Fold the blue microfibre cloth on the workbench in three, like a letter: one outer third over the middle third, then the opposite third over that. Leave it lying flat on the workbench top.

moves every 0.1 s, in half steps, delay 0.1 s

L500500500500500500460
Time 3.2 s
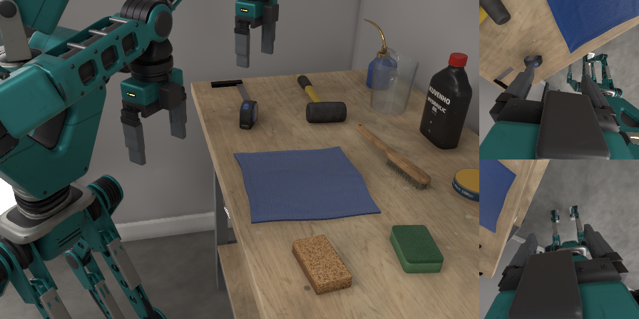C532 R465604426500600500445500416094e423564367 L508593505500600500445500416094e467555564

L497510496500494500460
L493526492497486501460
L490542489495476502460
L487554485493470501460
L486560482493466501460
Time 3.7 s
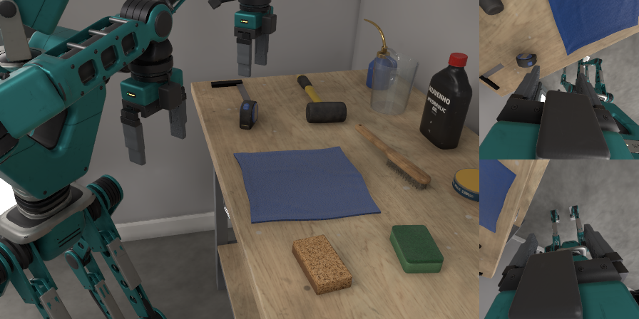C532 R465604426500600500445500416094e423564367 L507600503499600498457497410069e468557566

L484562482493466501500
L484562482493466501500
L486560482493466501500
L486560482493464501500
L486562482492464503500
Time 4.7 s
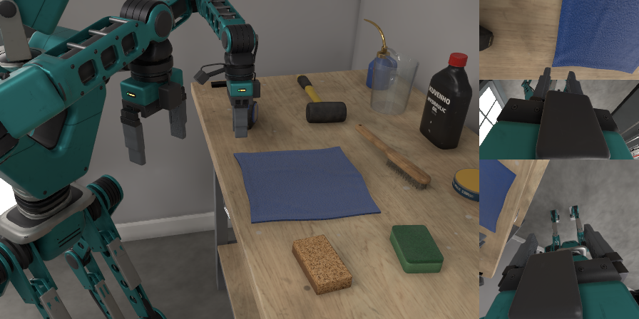C532 R465604426500600500445500416094e423564367 L500637495502599487512486402034e470572570

hold
hold
hold
L500500500
L500504500500498500500
L499522502
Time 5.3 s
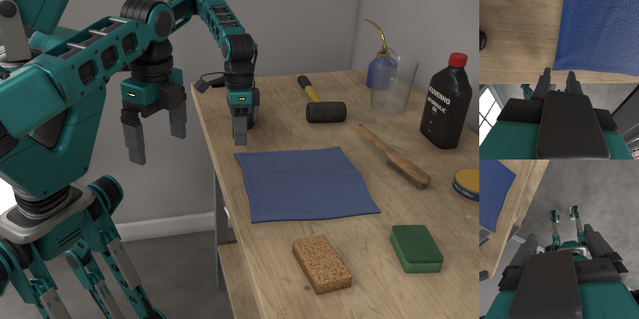C532 R465604426500600500445500416094e423564367 L500640495502599486512486402034e471573570

L498538504
L499540502
L499536502
L500528500
L500520500500500500490
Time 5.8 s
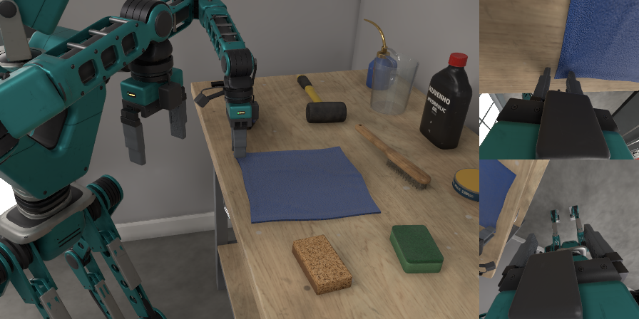C532 R465604426500600500445500416094e423564367 L499649496502599486513486402034e473576570

L501512498
L502512496500500500480
L502512492
L503510479494500499473
L503508475
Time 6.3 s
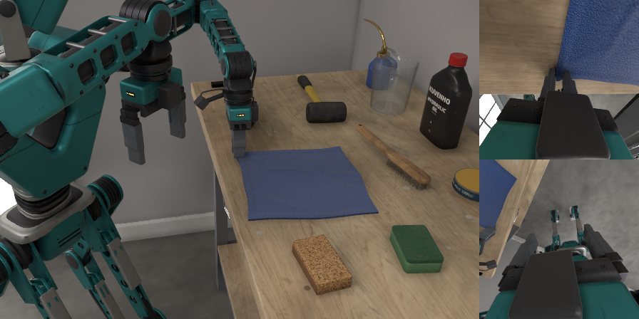C532 R464604426500600500445500416094e423564367 L499650496502599488512488401013e474579569

L504508482
hold
L500508496
hold
hold
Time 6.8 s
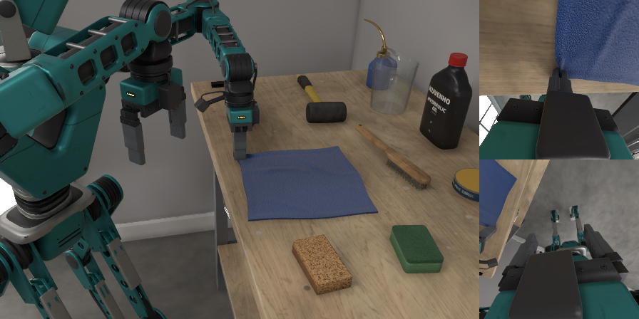C532 R465604426500600500445500416094e423564367 L500650492503599486513486402004e475585569

L500504500502500501500
L504490495510498502500
L509472491518496504500e533640463
L516462485522490506500e549630428
L522460473524484505500e564592402
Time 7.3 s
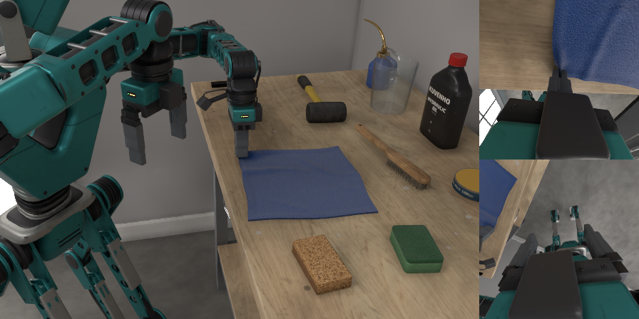C532 R465604426500600500445500416094e423564367 L501647491501600494515494401004e479602565

L525466465524482505500e567528410
L527474466521484503500e558474433
L526478468518486504500e549448448
L527482462517484506500e545442446
L530488450519478507500e545446428
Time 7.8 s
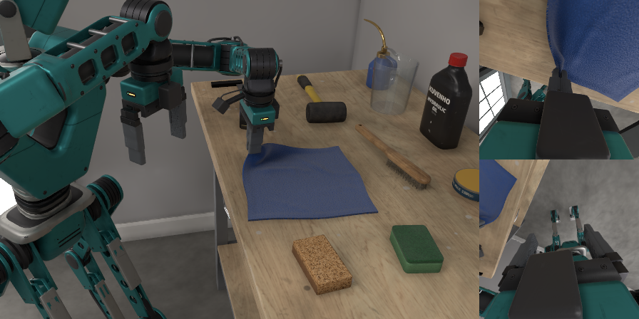C532 R465604426500600500445500416094e423564367 L508639483496599513529513405004e495607545

L526494441519476507500e539456421
L513500440517478506500e531464420
L495506445515492505500e522474431
L476510453511514505500e515474441
L464516463505530503500e509474458
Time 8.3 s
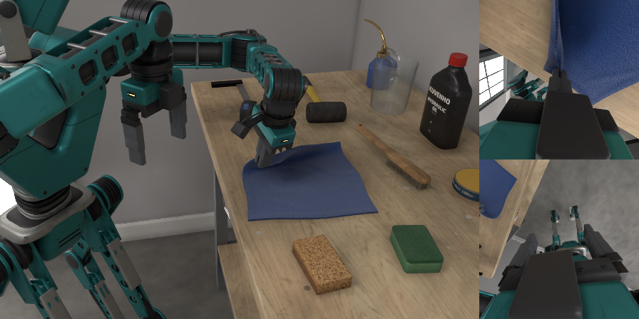C532 R465604426500600500445500416094e423564367 L511638466486595529541532415004e504595524

L462526473502534501500e506476474
L469532481502534501500e504482478
L481532484500530500500e503488479
L491524487500522500500e502492486
L498512495e498494495
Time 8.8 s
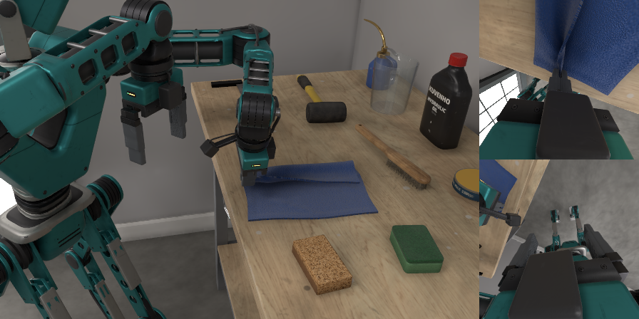C532 R465604426500600500445500416094e423564367 L504646460496594534514534407004e506589515

L501504498
L500500500499500502500
hold
hold
hold
L500500500500500500518
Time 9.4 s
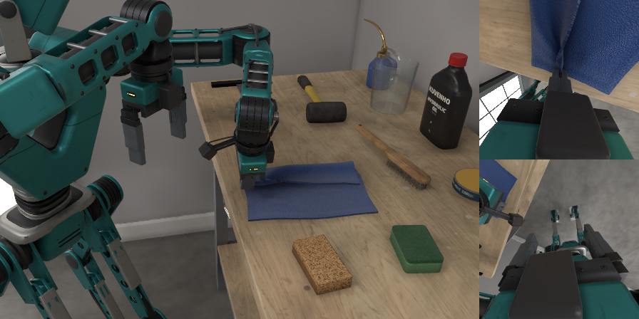C532 R465604426500600500445500416094e423564367 L503647459496594534512534407004e506589514

hold
hold
hold
hold
hold
L502492492496500498512
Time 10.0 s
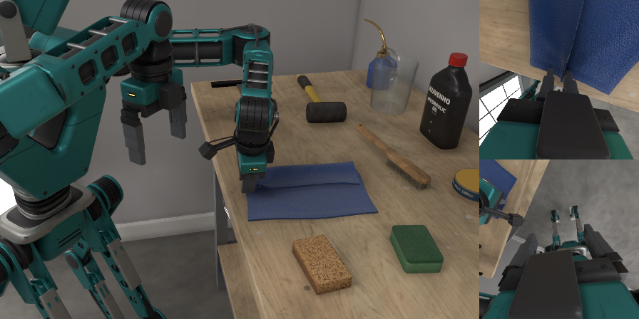C532 R465604426500600500445500416094e423564367 L503647459495594534512534407022e506589514

L503480479490500498500
L505468462486500498500
L507462448481500498500
L509470438483500499500
L509486434485502499500
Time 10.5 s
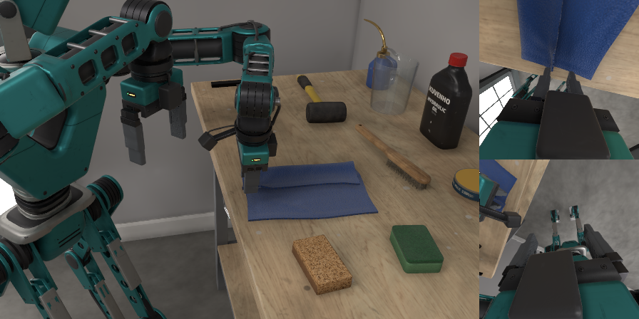C532 R465604426500600500445500416094e423564367 L505639450497597522513522403034e506587512

L508500435487502498500
L507508448492502498500
L505508467
L502504487498500499500
hold
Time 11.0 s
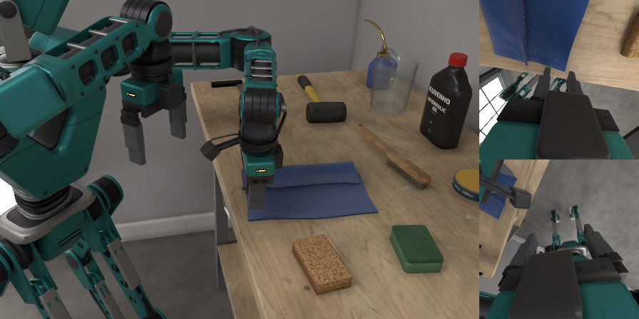C532 R465604425500600500445500416094e423564367 L507640436498599515511515402034e506587502

hold
hold
L500520500
L500540500500502500500
L500544500e501514503
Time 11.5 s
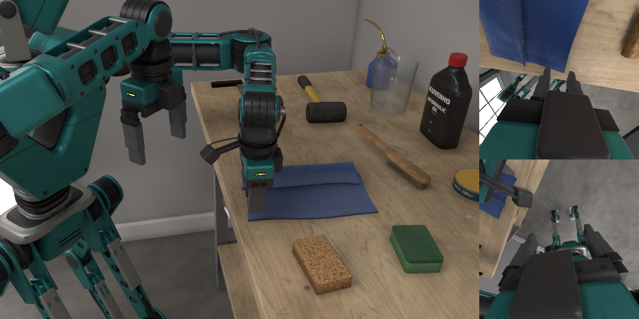C532 R465604426500600500445500416094e423564367 L507641436498599514511514402034e506588502

L500538500
L500528500
L500518500498500499490
L499508502
L498508504500500500481
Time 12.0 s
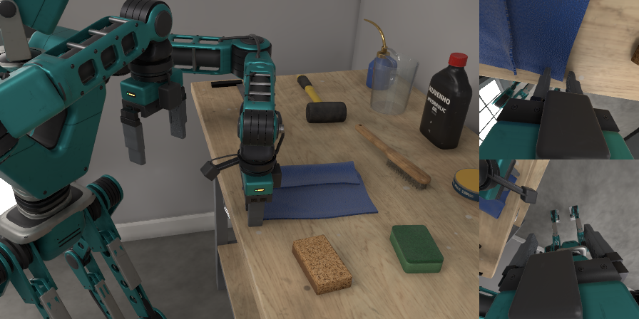C532 R465604426500600500445500416094e423564367 L507650436499599513511513401034e506591502

L498506508
L499506517504500502490
L498504519502500501492
L499502517502500501493
L499502511502500501493
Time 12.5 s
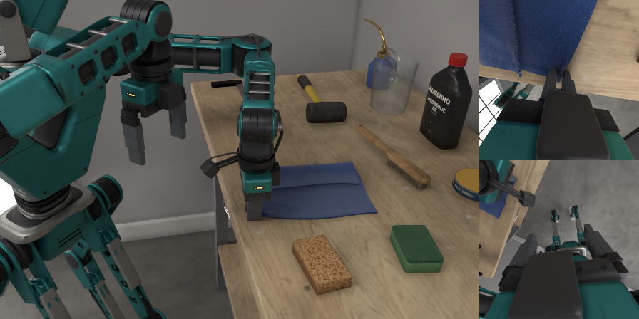C532 R465604425500600500445500416094e423564367 L506650439499599513511513401015e506592505

hold
hold
hold
hold
L504484506489502499500
L508466515481504498500
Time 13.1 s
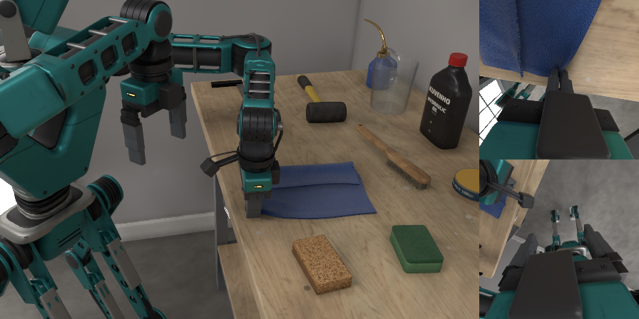C532 R465604425500600500445500416094e423564367 L506650440499599513510513401007e506591505

L514458527477510498495
L519456535474516499500
L522458546471518500500
L525464554473518501500
L525474560473514501500
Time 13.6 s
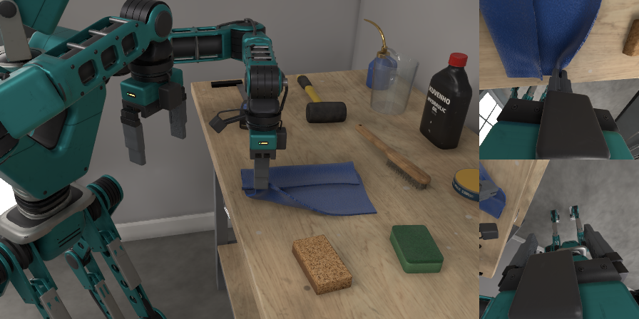C532 R465604426500600500445500416094e423564367 L511639450500599488498488401004e504589526

L519484562472510502500
L508494559475506501500
L493504552479500501500
L462512544488488501500
L437516534496478503500
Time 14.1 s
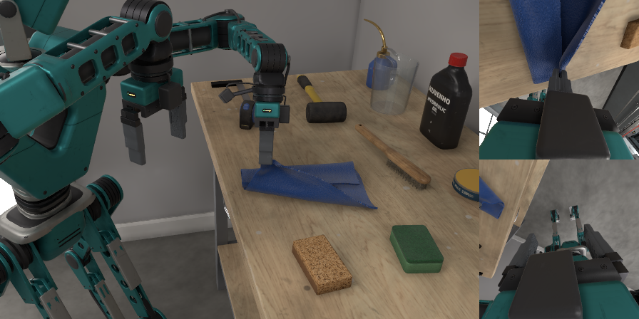C532 R465604426500600500445500416094e423564367 L513637465498594466493466406004e492591552

L447524528499478502500
L470532526500482500500
L487534523500488500500
L493530514499492502500
L497516507
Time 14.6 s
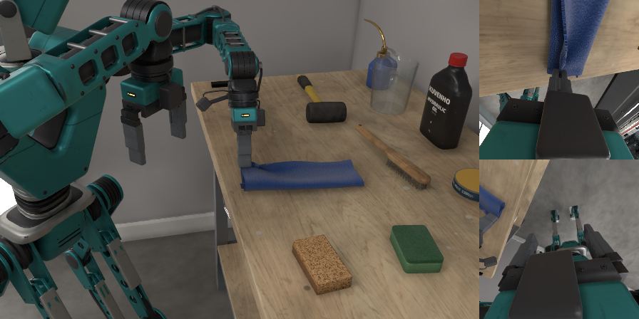C532 R465604426500600500445500416094e423564367 L502644473504594466509466407004e483591563

hold
hold
L500500500
L500502500500500500518
hold
L500500500
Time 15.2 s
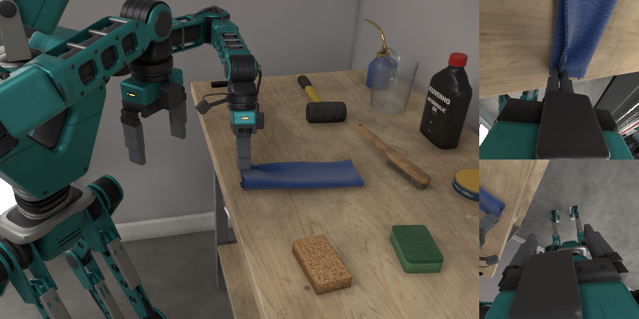C532 R465604426500600500445500416094e423564367 L502646473503594466510466407012e482591563

hold
L499496502501500498508
L496480514504500500500
L493460530511500501500
L487440547519500502500
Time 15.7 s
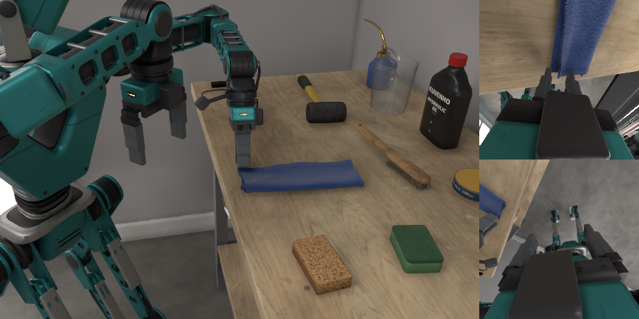C532 R465604426500600500445500416094e423564367 L502644475504594467510467406030e482591564

L481430559527500504500
L476430570527500504500
L471438575522500501500
L473452567517500501500
L479464554514500502500
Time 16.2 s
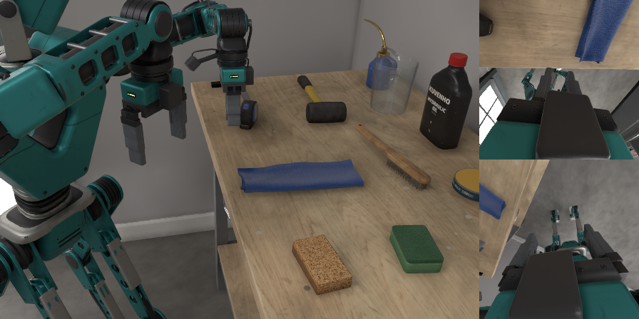C532 R465604426500600500445500416094e423564367 L495624493502599488510488401030e477588568

L490482531
L498494510
hold
hold
hold
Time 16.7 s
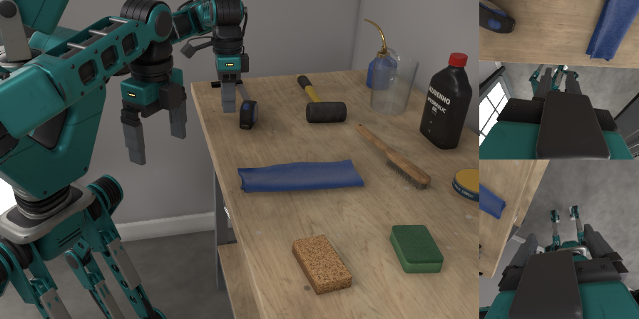C532 R465604426500600500445500416094e423564367 L493621499501600493510493401030e474588570

hold
hold
hold
hold
hold
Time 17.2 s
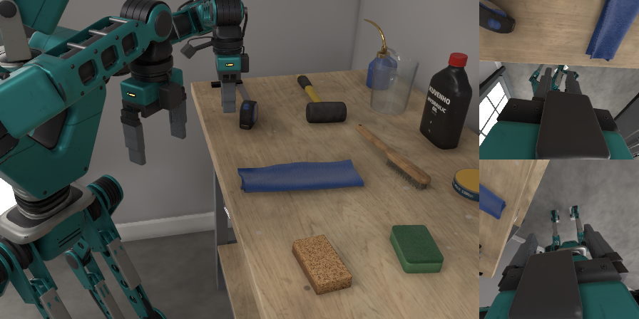C532 R465604426500600500445500416094e423564367 L493621499501600493510493401030e474588570

hold
hold
hold
hold
hold
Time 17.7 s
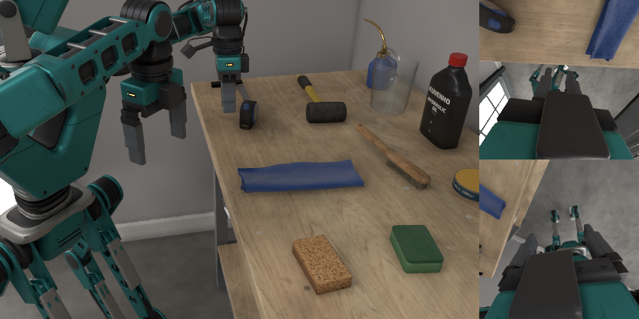C532 R465604426500600500445500416094e423564367 L493621499501600493510493401030e474588570

done
